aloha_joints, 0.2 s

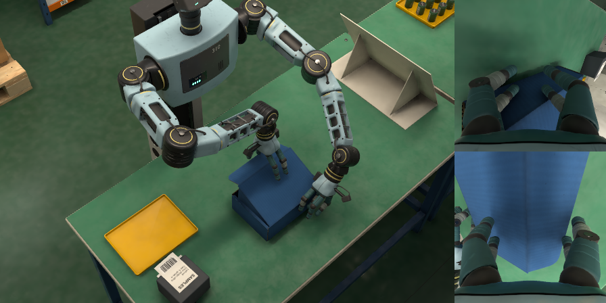R joints 92 15 -103 105 79 -78 -89, 406 14 936, 15 -1 -99, -99 -2 -15, 112, tips 18 -64 132, 19 71 129, -19 64 131, -19 -63 132. L joints 77 15 -109 44 -41 53 -82, 592 33 854, 0 -61 -79, 1 -79 61, 39, tips 18 28 131, 19 -28 131, -19 -27 131, -19 28 131. Torso joints 734. Base. Camera 1193 -817 2500, -46 39 -80, 65 76 -1
[1.343, 0.260, -1.898, 0.767, -0.714, 0.922, -1.432, 0.35, 0.018, 0.028, 0.131, 0.019, -0.028, 0.131, -0.019, -0.027, 0.131, -0.019, 0.028, 0.131, 1.598, 0.265, -1.800, 1.838, 1.383, -1.359, -1.555, 1.00, 0.018, -0.064, 0.132, 0.019, 0.071, 0.129, -0.019, 0.064, 0.131, -0.019, -0.063, 0.132, 0.734, 0.000, 0.000, 0.000]

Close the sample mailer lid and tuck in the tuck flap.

[1.345, 0.263, -1.899, 0.772, -0.715, 0.919, -1.430, 0.35, 0.018, 0.028, 0.131, 0.019, -0.028, 0.131, -0.019, -0.027, 0.130, -0.019, 0.028, 0.131, 1.601, 0.269, -1.810, 1.871, 1.350, -1.353, -1.518, 1.00, 0.018, -0.066, 0.131, 0.019, 0.067, 0.130, -0.019, 0.074, 0.128, -0.019, -0.066, 0.131, 0.734, 0.000, 0.000, 0.000]
